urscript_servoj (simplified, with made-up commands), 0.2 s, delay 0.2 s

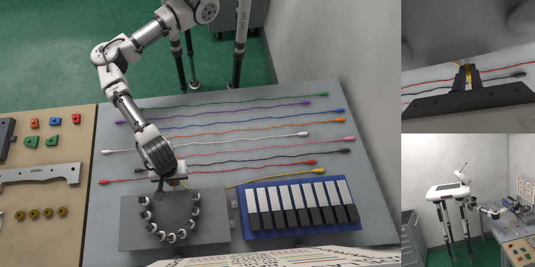R joints 53 87 -87 95 83 -86 31, 807 -46 51, 14 2 -99, 18 -98 0, 13. Torso joints 593. Base. Camera 945 106 824, -38 -10 -92, -10 99 -6
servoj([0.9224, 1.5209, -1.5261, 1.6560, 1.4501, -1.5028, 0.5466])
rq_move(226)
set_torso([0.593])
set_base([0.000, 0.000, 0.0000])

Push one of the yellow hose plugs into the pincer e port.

servoj([0.9023, 1.5186, -1.5248, 1.6242, 1.4464, -1.5010, 0.5365])
rq_move(254)
set_base([0.000, 0.000, 0.0001])
